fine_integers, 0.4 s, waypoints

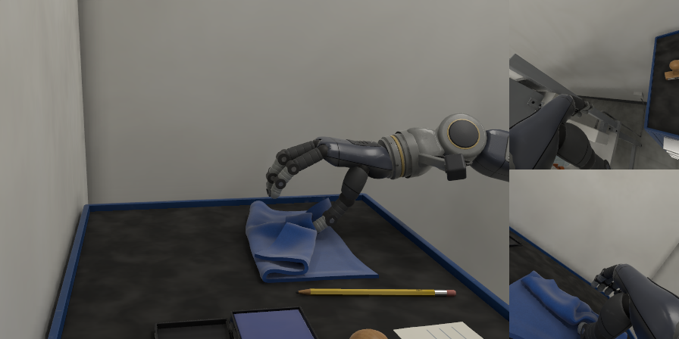R 370 -579 53, 46 -48 -74, 51 -54 67, 63, tips 15 8 124, 21 85 126, 4 86 125, -13 86 121, -27 88 109. L 567 -59 213, 0 0 -100, -100 0 0, 96, tips 15 12 123, 21 -106 124, 4 -106 125, -13 -107 122, -28 -104 102. Camera 1091 -146 301, -80 -56 -23, -57 82 1
37044,-57871,5284,22641,9081,3498,6255,1480,799,12417,2115,8527,12564,405,8581,12537,-1255,8580,12148,-2744,8785,10916,56684,-5934,21346,22229,-22199,-44,9600,1500,1195,12310,2112,-10563,12425,400,-10616,12531,-1257,-10691,12154,-2816,-10435,10224

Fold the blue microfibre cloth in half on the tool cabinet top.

36086,-56914,5575,23030,9242,3321,6244,1493,764,12443,2100,8582,12545,413,8600,12505,-1240,8623,12208,-2735,8792,10912,56688,-5939,21349,22229,-22200,-21,9600,1500,1195,12310,2112,-10563,12425,400,-10616,12531,-1257,-10691,12154,-2816,-10435,10224
